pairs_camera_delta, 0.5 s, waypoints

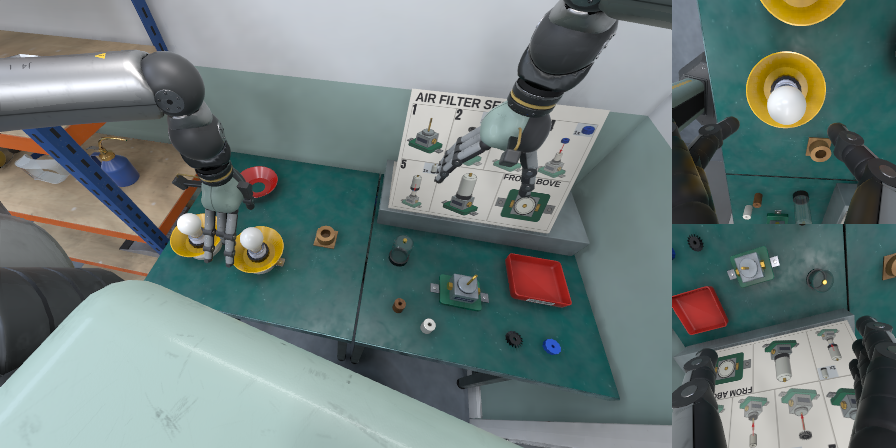R 272 -84 511, 0 57 82, -93 -31 21, 126, tips 0 -75 145, 23 74 147, 0 74 147, -23 74 147. L -211 -4 613, 0 57 82, 21 -81 55, 85, tips 0 52 145, 23 -102 130, 0 -51 146, -23 -102 129. Base. Camera 1484, 0 -57 -82

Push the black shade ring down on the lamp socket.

R: position x=+1 y=-1 z=-1 rotation rx=+0.1 ry=+0.1 rz=-0.1 | L: position x=-19 y=-22 z=-40 rotation rx=-0.3 ry=+0.6 rz=+0.2 grip=+23 thumb thumb_x=+0 thumb_y=+13 thumb_z=+0 index index_x=+0 index_y=-1 index_z=+0 middle middle_x=+0 middle_y=-13 middle_z=+0 ring ring_x=+0 ring_y=+0 ring_z=+0 | base forward=+0 left=+0 turn_left=+0.0
